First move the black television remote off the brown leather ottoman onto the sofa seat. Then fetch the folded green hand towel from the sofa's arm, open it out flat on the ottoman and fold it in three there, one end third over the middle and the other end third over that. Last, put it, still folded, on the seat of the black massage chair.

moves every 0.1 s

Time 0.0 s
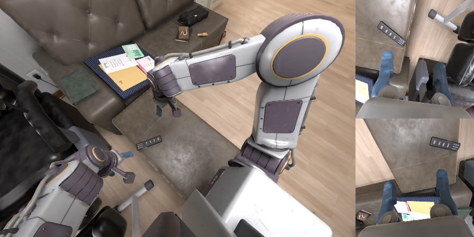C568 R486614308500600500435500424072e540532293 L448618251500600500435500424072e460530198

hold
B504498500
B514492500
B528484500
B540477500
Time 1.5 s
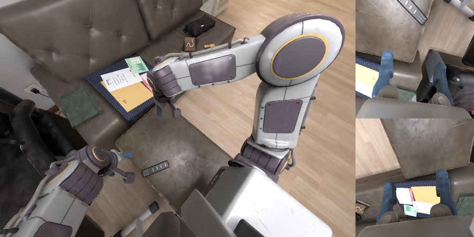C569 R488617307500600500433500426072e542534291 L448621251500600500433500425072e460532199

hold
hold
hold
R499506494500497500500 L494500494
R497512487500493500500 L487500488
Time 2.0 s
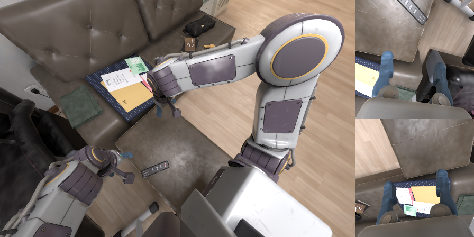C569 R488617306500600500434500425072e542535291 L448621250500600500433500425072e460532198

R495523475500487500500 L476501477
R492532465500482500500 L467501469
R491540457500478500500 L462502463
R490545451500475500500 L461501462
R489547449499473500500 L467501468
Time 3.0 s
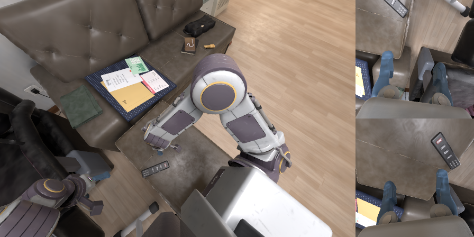C569 R481651271500600501492501400072e518546284 L430622233500600500433500425072e455532187

R489549446499472500500e458539476
R489548447499473500500e462546482
R490546450499474500500e467550487
R490542454500476501500e472550488
R492533463500481501500e480542491
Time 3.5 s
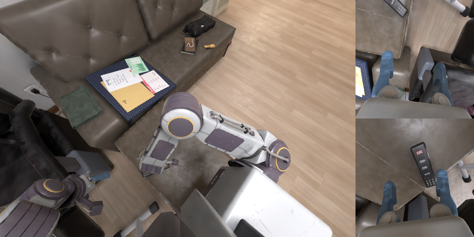C569 R477669251501600500528500404072e503563276 L430621233500600500433500425072e455531187

R494524473500486501500e486534492
R496514484e493521497
hold
hold
R500501500
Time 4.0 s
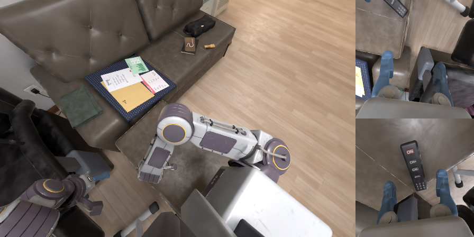C569 R476674246500600500536500407072e499572274 L430621233500600500433500425072e455531187

hold
hold
R496507499e498510501
R490516498e496521502
R483529497500501500500e493537498
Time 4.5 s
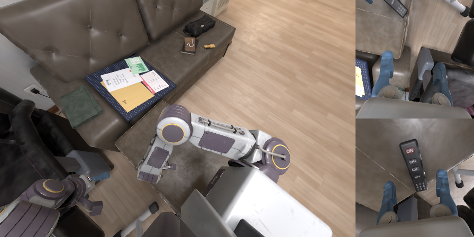C569 R474677246500600500536500407072e499575275 L430621233500600500433500425072e455531187

R479538496500502500500e493550497
R481543496e496556496
R486544498e500554496
R493539499e503546497
R498532500e504535497
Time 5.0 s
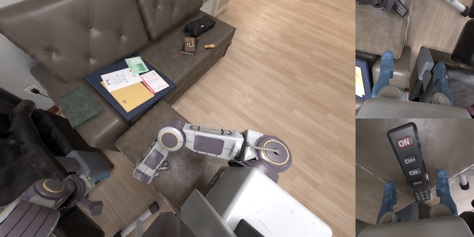C569 R468693244501600500535499406072e497594273 L430621233500600500433500425072e455531187

R500520501e503523499
hold
R500504501
hold
hold
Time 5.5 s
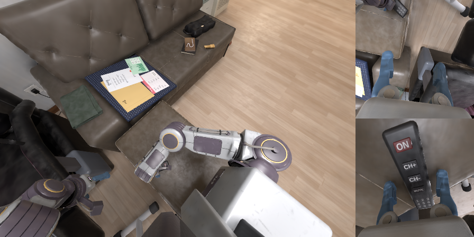C569 R468697245500600500535500406072e498600273 L430622233500600500433500425072e455532187

hold
hold
hold
R500502500
R500504500
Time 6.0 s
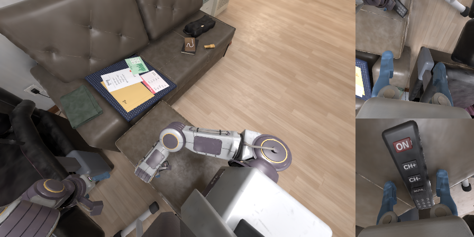C569 R468697245500600500535500406072e498601273 L430622233500600500433500425072e455532187

R500507500
R500508500e502509499
R500508500500501500500e502510499
R500507500e502510500
R500507500e502509499
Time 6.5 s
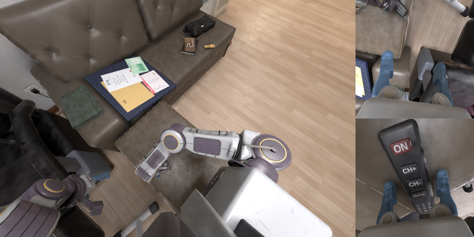C569 R468700245500600500534500406072e499604272 L430622233500600500433500425072e455532187

R500508499e502509498
R500500500
hold
hold
hold
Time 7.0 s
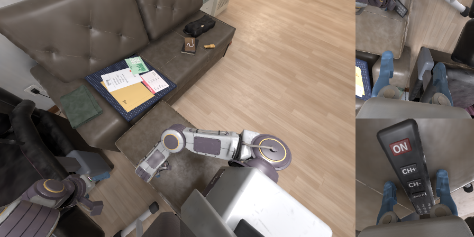C569 R468700245500600500534500406072e499604272 L430622233500600500433500425072e455532187

hold
hold
R500498499
R500496499500500500460
R500495499500500500460
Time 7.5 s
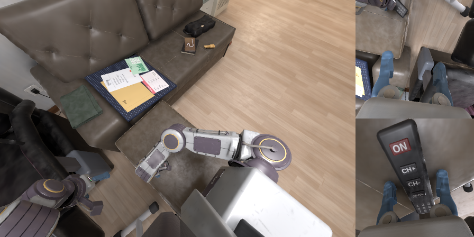C569 R468699244500600500534500406072e499604272 L430622233500600500433500425072e455532187

R500497500500500500460
hold
R500500500500500500460
R500500500500500500460
R500500500500500500460
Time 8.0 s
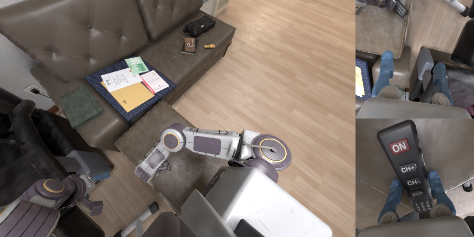C569 R468699244500600500534500406046e499604273 L430622233500600500433500425072e455532187

R500500500500500500490
R500500500500500500490
R500500500500500500490
hold
hold
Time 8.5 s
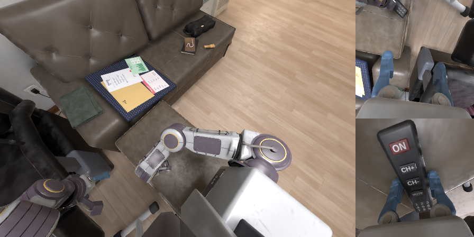C569 R468699244500600500534500406045e499604273 L430622233500600500433500425072e455532187

hold
hold
R500491500
R500481500
R500467501
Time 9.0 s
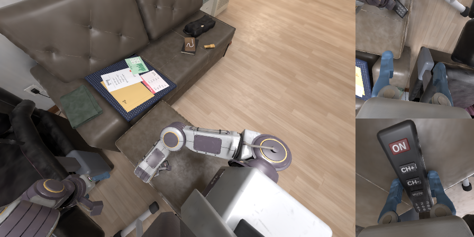C569 R468696244500600500534500406045e498602274 L430622233500600500433500425072e455532187

R502457503e500472517
R507454511500501500500e504470526
R515456522500503500500
R525468538500506499500
R534479550500509499500
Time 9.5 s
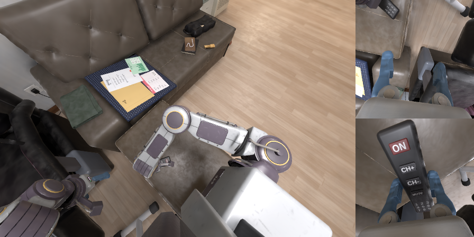C569 R473680252499600500531500405045e501590285 L430621233500600500433500425072e455531187

R539489558500510499500
R542494561500511499500e541490555
R543496562500511499500
R544497562500511499500
R544498563500511499500
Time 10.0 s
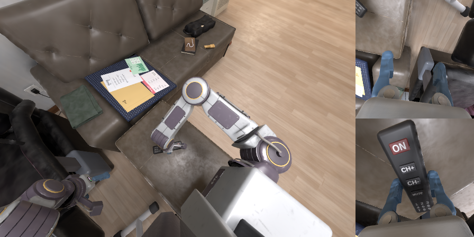C569 R489677276500600500516500401045e516585306 L430622233500600500433500425072e455532187

R543498562500511500500
R543498562500511500500e560493533
R543497561500511500500e563495528
R543497562500511500500
R543497562500511499500
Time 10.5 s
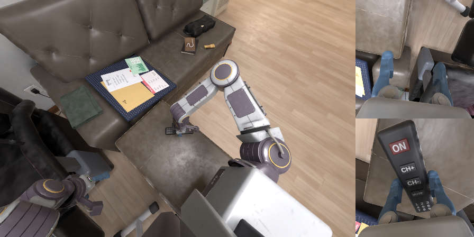C569 R506676301500600500501500400045e540582320 L430622233500600500433500425072e455531187

R543497562500511500500
R542497561501511500500
R542497561501511500500
R543497562501511499500e548501500
R543497562500511499500
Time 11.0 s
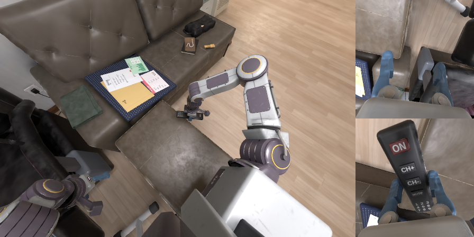C569 R522675325500600500487500401045e562580323 L430621233500600500433500425072e455531187

R542497562500511500500
R540497559501511500500
R537497554501510500500
R529498543501508500500
R521498532501506500500
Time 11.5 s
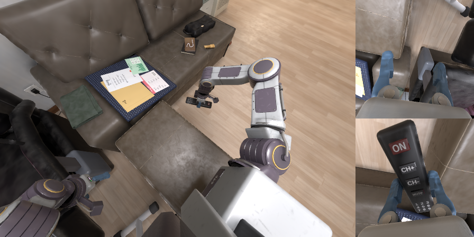C569 R536674347499600499473499404045e573582322 L430622233500600500433500425072e455532187

R512499519
hold
hold
hold
hold
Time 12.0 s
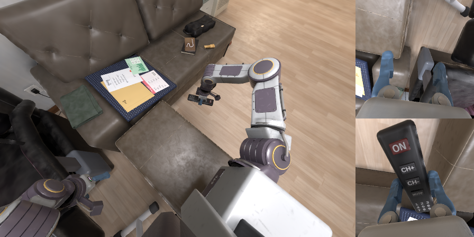C569 R539674350500600500471500404045e573582322 L430622233500600500433500425072e455532187

B502499500
B508497500
B517493500
B527489500
B536486500
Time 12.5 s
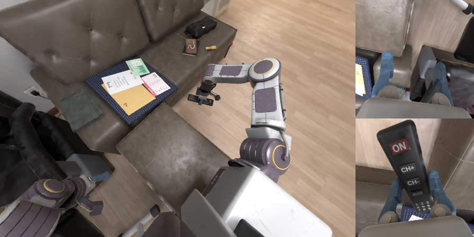C569 R540672349500600500469500405045e575580318 L429620234500600500432500427072e454529186

B544483500
B551480500
B557477500
B562475500
R500499502 B565474500
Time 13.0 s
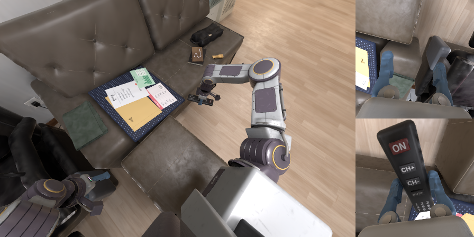C569 R537671352500600500470500405045e573579320 L427619236500600500433500426072e453529187

B567473500
B568473500
B567473500
B565474500
B562476500
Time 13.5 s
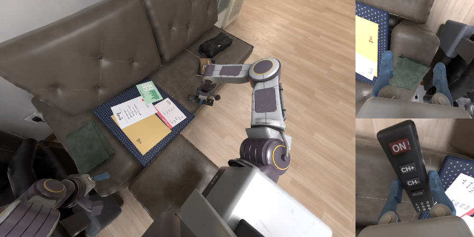C569 R539674352500600500471500404045e575582320 L429621235500600500433500426072e456531186

B558477500
B552479500
B545482500
B538486500
B529489500
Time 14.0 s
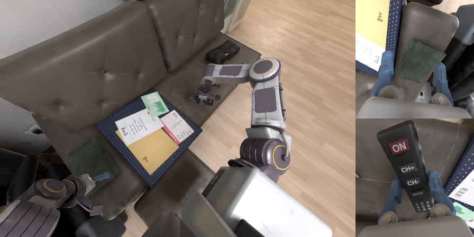C569 R536671354500600500471500404045e571579323 L426619237500600500433500426072e452529189

B520492500
B510495500
hold
hold
hold
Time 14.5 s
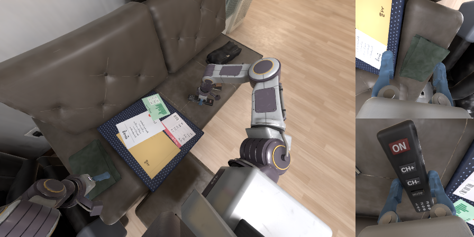C569 R541673346500600500470500405045e575580317 L430620230500600500433500426072e455530184

hold
hold
hold
R500501500 L500500499500501500500
R497507502 L499502498500504500500
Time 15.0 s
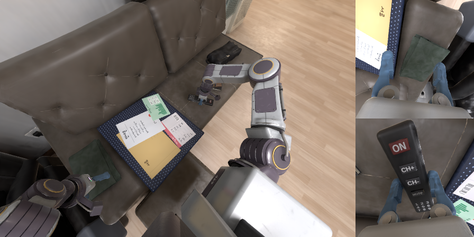C569 R541673346500600500470500405045e575580317 L430620230500600500432500426072e455530184

R494515505 L499505496500508500500
R489526508 L497510493500515500500
R487536510 L496514490500523500500
R488541509 L495519486500530500500
R491541506 L495522483500536500500
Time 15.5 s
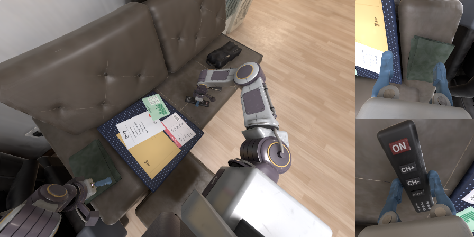C569 R537685349500600500470500405045e566586319 L429625226500600500415500447072e454530184

R495535503 L495524481500539500500
R498528501 L495524481500541500500
R500518501 L494525481500541500500
L494525481500541500500
L494525481500541500500
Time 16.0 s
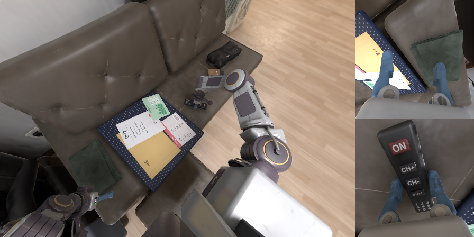C569 R536694350500600500470500404045e560593319 L427635219500600500400500500072e451532186

L494525481500541500500
L494525481500541501500
L494524481500540501500
L494522483500537500500
L495519485500532500500
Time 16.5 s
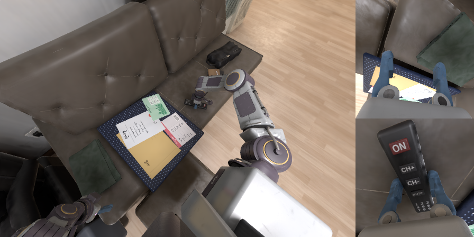C569 R536694350500600500470500405045e560593319 L424644212500600500412500547072e447536189

L496515488500524500500
L498510492500517500500
L499506495500510500500
hold
hold
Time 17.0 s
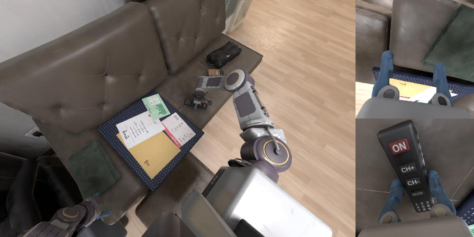C569 R536694350500600500470500405045e560593319 L423648209500600500426500567072e445538190

hold
hold
R500500500
R500502500
R500505500
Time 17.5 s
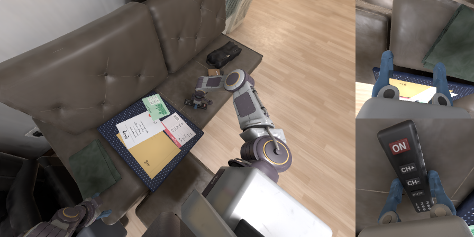C569 R536694350500600500470500405045e560593319 L423648209500600500426500567072e445538190

R500506500
R500507500
R500507500
R500508501
R500500500
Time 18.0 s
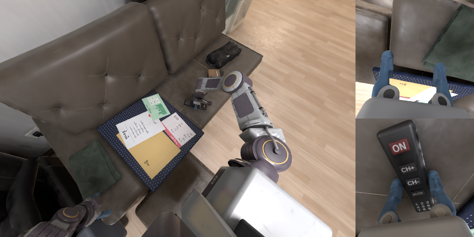C569 R536696350500600500470500405045e559595318 L423648209500600500426500567072e445538190

hold
hold
hold
hold
hold
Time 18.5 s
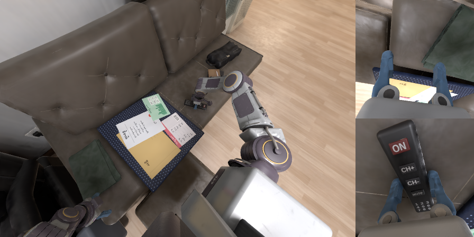C569 R536696350500600500470500405045e559595318 L423648209500600500426500567072e445538190

R500500500500500500527
hold
hold
hold
hold
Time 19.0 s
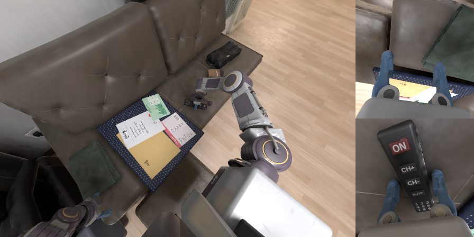C569 R536696350500600500470500405063e559595318 L423648209500600500426500567072e445538190

hold
hold
hold
hold
hold
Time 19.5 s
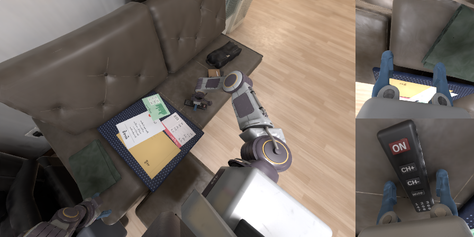C569 R536696350500600500470500405072e559595318 L423648209500600500426500567072e445538190

R500493500
R500484500
R500471499
R499460496 L499501501
R498452486500494500500 L495505505502502502500
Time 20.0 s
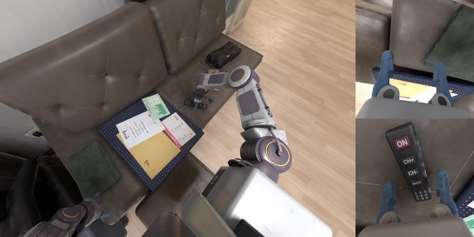C569 R536687349500600501470501404072e562589319 L423648209500600500426500567072e445538190

R498448475499487499500 L488511510504504504500
R497450463499479499500 L478521519508508508500
R497454455499474499500e531473493 L470530526511510510500
R496458450499472499500 L466536529513512512500
R497460448499471499500 L468539527512511512500
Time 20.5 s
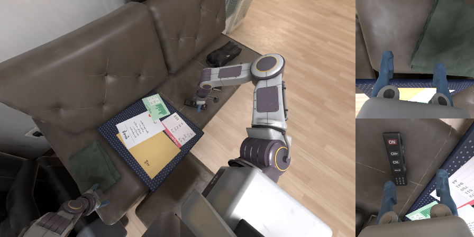C569 R534668334500600501499501400072e574576317 L414658217491599512435485575072e439546193

R497462451499473499500 L477538519509508509500
R497466456499476500500 L487537511
R498474465499481500500 L495531505
R499481474499486500500 L498524502
R499489484499491499500 L499514501
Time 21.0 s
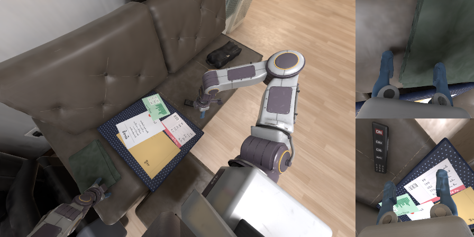C569 R534656319500600501527501404072e581571314 L409671221486597518441477577072e432559197

hold
hold
hold
hold
L500500500500500500490
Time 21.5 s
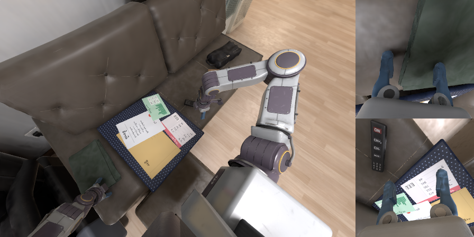C569 R533655318501600500530500405072e580570314 L409672221485597519441476577072e432560198

L499500502
L497501504500500500479
L496501506
L495501506500500500475
L496501506
